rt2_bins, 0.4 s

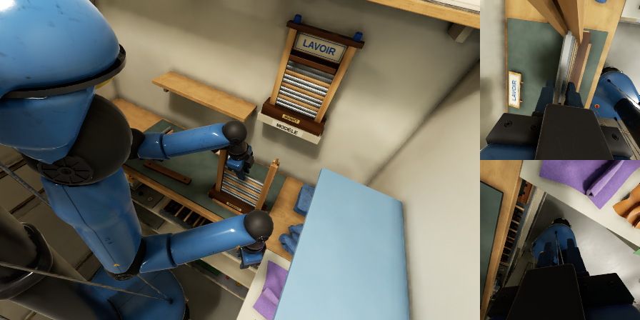R 320 -385 981, 0 0 -100, -58 -82 0, 26. L 517 -186 1077, 29 -11 -95, -93 -27 -25, 24. Base. Camera 39 -481 1696, 59 40 -70, 67 -73 15

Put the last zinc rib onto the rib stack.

0 128 128 128 128 128 128 184 104 127 145 128 127 130 202 128 128 128
